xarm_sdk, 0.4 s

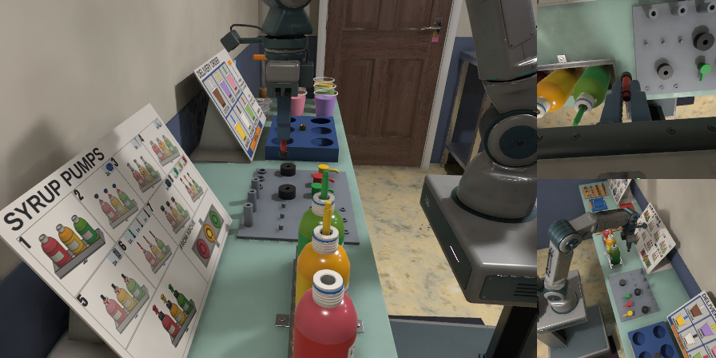R 506 160 1046, 0 0 -100, 0 -100 0, 9. Camera 471 777 1265, 9 -89 -45, -100 -10 0
arm.set_servo_cartesian([506.3, 159.6, 1046.0, 179.9, 0.0, -0.3])
arm.set_gripper_position(70)

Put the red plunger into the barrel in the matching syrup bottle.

arm.set_servo_cartesian([481.6, 261.1, 1068.9, 180.3, 0.2, -0.3])
arm.set_gripper_position(1)
